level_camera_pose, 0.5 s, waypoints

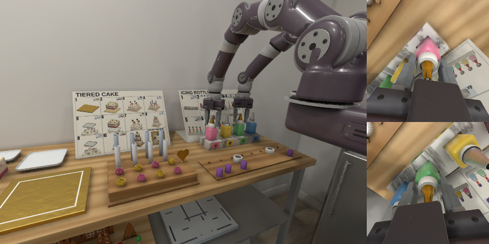R 316 250 891, 0 100 0, -99 0 11, 47. L 153 250 821, 1 100 0, -86 1 51, 45. Base. Camera 376, 1 29 96, 100 -3 0
R579563473500600500401500511047 L538563455501600500414501551045 B500500500

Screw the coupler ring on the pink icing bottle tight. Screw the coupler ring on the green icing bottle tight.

R579562473500600500400500493028 L538562455501600500406501534000
